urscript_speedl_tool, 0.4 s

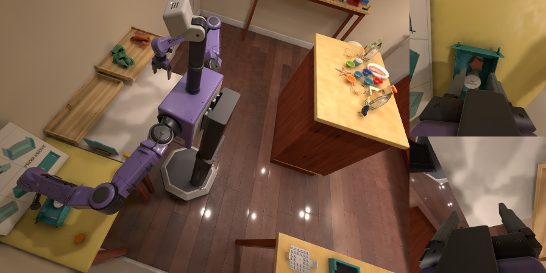R -166 892 957, 0 100 0, -92 0 39, 94. L -564 991 205, 0 100 0, 97 0 -23, 52. Base. Camera 1865, 11 86 49, 99 -13 0

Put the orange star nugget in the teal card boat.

speedl(in_tool([0.000, 0.000, 0.000, 0.00, 0.00, 0.00]), a=5) # right
rq_move(0) # right
speedl(in_tool([-0.157, 0.150, -0.014, -0.01, -0.06, -0.32]), a=5) # left
rq_move(91) # left
set_base([0.000, 0.000, 0.000])
